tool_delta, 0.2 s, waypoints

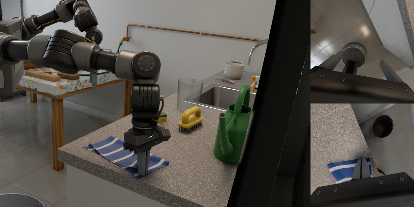R 5 421 709, 5 100 -4, -64 0 -77, 2. L -256 338 1288, 0 100 0, 29 0 -96, 110. Camera 437, 3 30 95, 100 -9 0

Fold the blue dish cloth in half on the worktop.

R497495486500500500498 L500500500
